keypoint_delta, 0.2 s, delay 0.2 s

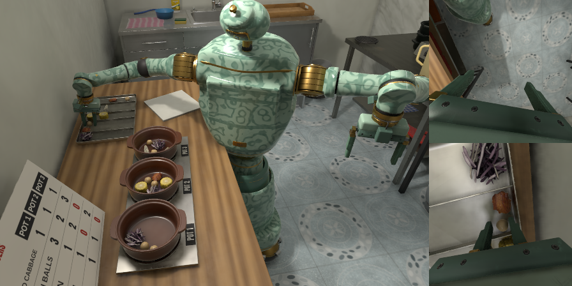R -601 773 1203, -10 99 -2, -98 -10 -17, 35. L 435 541 657, 0 100 0, 96 0 -28, 110. Base. Camera 794, -1 60 80, 100 1 0

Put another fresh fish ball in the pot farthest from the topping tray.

R500500500495500499504501500 L500500500 B500500500
